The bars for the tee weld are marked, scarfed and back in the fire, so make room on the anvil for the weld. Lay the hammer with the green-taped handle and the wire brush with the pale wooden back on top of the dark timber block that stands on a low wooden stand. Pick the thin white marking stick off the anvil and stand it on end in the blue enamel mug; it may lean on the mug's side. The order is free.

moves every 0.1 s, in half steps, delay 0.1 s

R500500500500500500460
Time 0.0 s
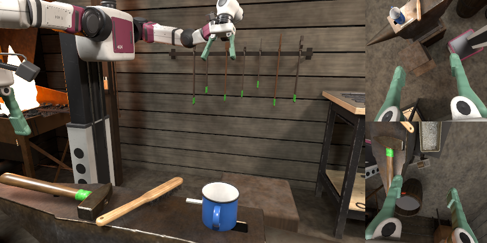C516 R420537347500600500474500404100e397473405 L533504480480590461415504552100e509482542

R496512502498500503460 L510498507501498498500
R490532503492500507460 L525496521500492497500
R483558503486498509500 L545492540499486494500
R479580505479498512500 L561488555500482493500
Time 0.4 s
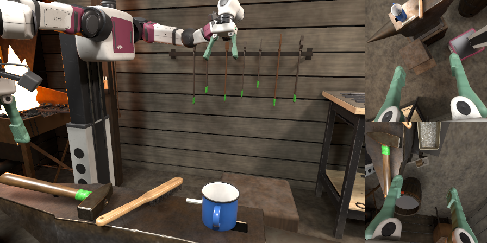C516 R417547348494600493475491404091e394475406 L541503486486591460411507546100e511482546

R483592517474496508460 L571482569500480490500
R493594532474492501460 L572478578501478488500
R505586554478490489466 L570478584503478490500
R517574575483488480500 L569476586503478490500
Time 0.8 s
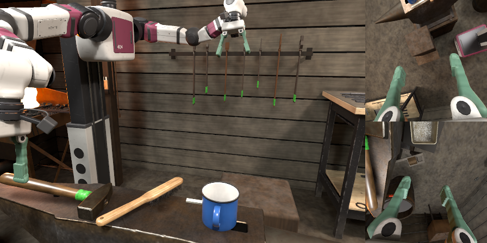C516 R417566356497597475480475405055e383485411 L556499503499591460406513531100e516478557

R526558589490488473500 L563474584501478488500
R533542597497490468500 L555474580501478488500
R535526601502492467500 L540480567502482491500
R535514601506492465500 L527486547502488494500
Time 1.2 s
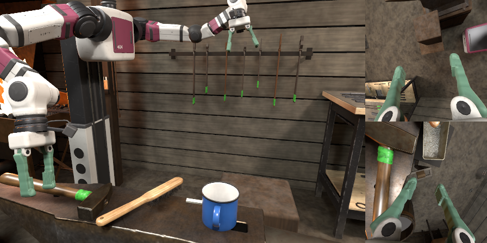C516 R423574375518595473481476405044e370489420 L567494518511591461403519518100e518475567

R533508594508494466500 L517492525501492496500
R529510586509496467500 L507496508
R521518565508496476500 L502500501500500500500
R511528538505498486500
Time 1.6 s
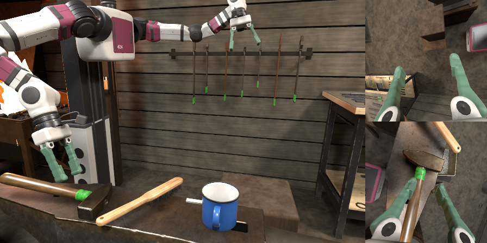C516 R429577394540589479480486403044e361495430 L569493522513591461403520515100e518474570

R506524519
R502512507 L501500498
hold
hold
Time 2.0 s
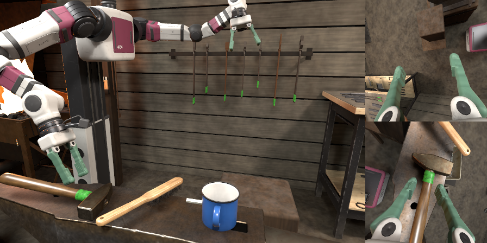C516 R430580395542589480480487403044e361500433 L569493521513591461403520515100e518474570

R498502499
R502514497
R510526493500498500500
R514534491
